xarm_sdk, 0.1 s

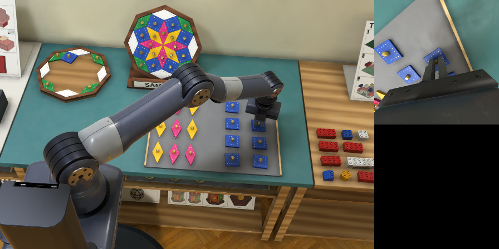R 452 -545 31, 10 -2 -99, -25 -97 0, 11. Base. Camera -560 -291 1296, 61 0 -79, 5 -100 4
arm.set_servo_cartesian([452.4, -544.7, 31.2, -179.8, -5.8, -14.3])
arm.set_gripper_position(85)
base.move(0.0, 0.0, 0.0)

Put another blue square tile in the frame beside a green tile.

arm.set_servo_cartesian([453.0, -541.8, 50.1, -179.8, -5.8, -14.1])
arm.set_gripper_position(3)
base.move(0.1, 0.0, 0.0)
